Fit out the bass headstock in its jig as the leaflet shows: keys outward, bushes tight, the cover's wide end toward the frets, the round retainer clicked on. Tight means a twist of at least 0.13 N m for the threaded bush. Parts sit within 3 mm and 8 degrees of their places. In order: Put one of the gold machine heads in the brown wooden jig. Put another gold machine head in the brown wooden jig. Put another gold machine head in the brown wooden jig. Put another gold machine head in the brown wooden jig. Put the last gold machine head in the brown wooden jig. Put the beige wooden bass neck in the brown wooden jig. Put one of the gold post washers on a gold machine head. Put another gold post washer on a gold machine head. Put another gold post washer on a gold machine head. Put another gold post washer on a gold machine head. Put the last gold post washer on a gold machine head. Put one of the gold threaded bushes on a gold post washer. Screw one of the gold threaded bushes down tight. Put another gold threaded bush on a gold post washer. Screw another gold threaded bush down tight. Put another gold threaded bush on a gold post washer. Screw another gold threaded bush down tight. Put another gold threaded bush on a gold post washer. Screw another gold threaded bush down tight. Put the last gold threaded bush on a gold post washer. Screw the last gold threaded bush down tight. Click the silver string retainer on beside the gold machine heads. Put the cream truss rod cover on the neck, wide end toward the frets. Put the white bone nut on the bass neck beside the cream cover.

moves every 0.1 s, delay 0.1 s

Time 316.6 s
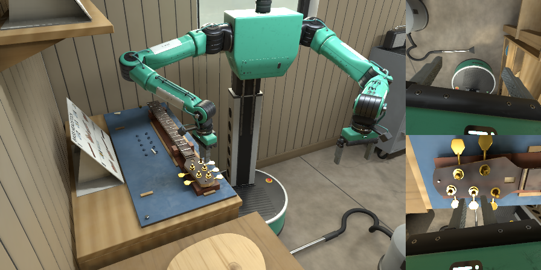C532 R499682491499600500448500586026e427599544 L633664463500600500402500480110e680620543

hold
hold
hold
Re500510502
Re500519505
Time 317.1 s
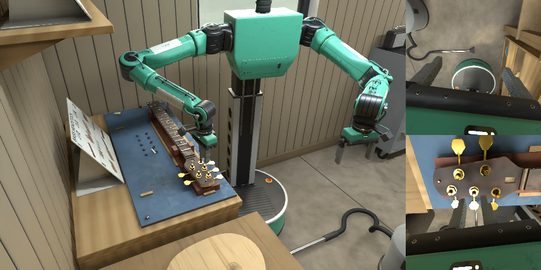C532 R499682491500600500448500586026e427599543 L633664463500600500402500480110e681620543

Re501523506
Re502522505
R501499501e502521505
Re503522505
Re504523506
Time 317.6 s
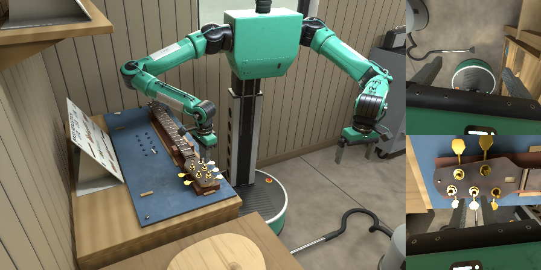C532 R499682491500600500448499586026e427609547 L633664463500600500402500480110e681620543

Re505524506
Re506525506
Re507528507
Re509529508
R501499501e511531508
